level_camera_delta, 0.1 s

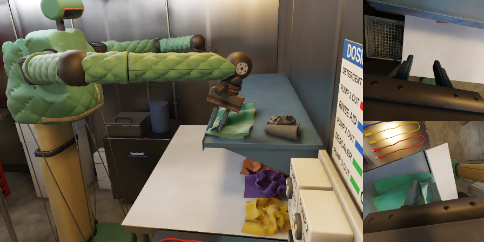R 88 364 926, -37 93 -3, -89 -34 31, 21. L 131 372 1790, 23 97 -7, -28 0 -96, 46. Base. Camera 1646, -3 34 94, 100 8 0

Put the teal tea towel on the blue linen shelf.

R502497500500500500503 L500500500500500500510 B500500500
